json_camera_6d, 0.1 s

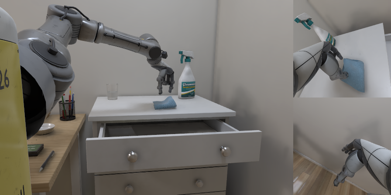R 302 -73 205, -1 99 17, 99 -2 15, 104, tips 9 -10 133, 25 112 135, 7 113 135, -11 113 131. L 89 -33 999, -1 98 18, -67 13 -73, 32, tips 13 -17 134, 16 -84 135, 7 -47 81, -11 -43 71. Camera 320, 0 -99 -17
{"right": {"position": [0.302, -0.073, 0.205], "rotation": [-0.146, -0.168, 0.975, 0.989, -0.018, 0.145], "gripper": 0.104, "thumb": [0.009, -0.010, 0.133], "index": [0.025, 0.112, 0.135], "middle": [0.007, 0.113, 0.135], "ring": [-0.011, 0.113, 0.131]}, "left": {"position": [0.089, -0.033, 0.999], "rotation": [0.738, 0.126, -0.663, -0.675, 0.129, -0.727], "gripper": 0.032, "thumb": [0.013, -0.017, 0.134], "index": [0.016, -0.084, 0.135], "middle": [0.007, -0.047, 0.081], "ring": [-0.011, -0.043, 0.071]}}

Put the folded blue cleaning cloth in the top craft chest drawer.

{"right": {"position": [0.302, -0.073, 0.205], "rotation": [-0.146, -0.168, 0.975, 0.989, -0.018, 0.145], "gripper": 0.104, "thumb": [0.009, -0.010, 0.133], "index": [0.025, 0.112, 0.135], "middle": [0.007, 0.113, 0.135], "ring": [-0.011, 0.113, 0.131]}, "left": {"position": [0.088, -0.027, 1.000], "rotation": [0.556, 0.144, -0.819, -0.831, 0.101, -0.546], "gripper": 0.032, "thumb": [0.013, -0.017, 0.134], "index": [0.016, -0.085, 0.135], "middle": [0.007, -0.047, 0.081], "ring": [-0.011, -0.043, 0.072]}}
